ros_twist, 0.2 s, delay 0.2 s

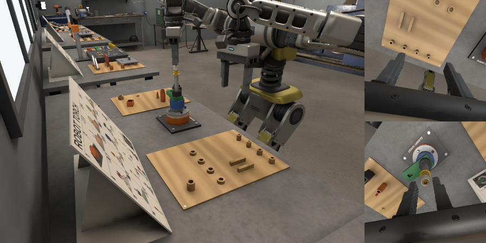R 421 -2 1035, 0 0 -100, 50 87 0, 27. L 371 287 1010, 0 0 -100, 17 -99 0, 70. Base. Camera 814 836 1236, -40 -81 -44, -89 45 -2

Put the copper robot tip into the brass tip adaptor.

right_twist: {linear: {x: -0.026, y: -0.212, z: -0.035}, angular: {x: 0.00, y: -0.01, z: 1.55}}
right_gripper: {position: 0.027}
left_twist: {linear: {x: 0.000, y: 0.000, z: 0.000}, angular: {x: 0.00, y: 0.00, z: 0.00}}
left_gripper: {position: 0.070}
cmd_vel: {linear: {x: 0.000, y: 0.000}, angular: {z: 0.00}}
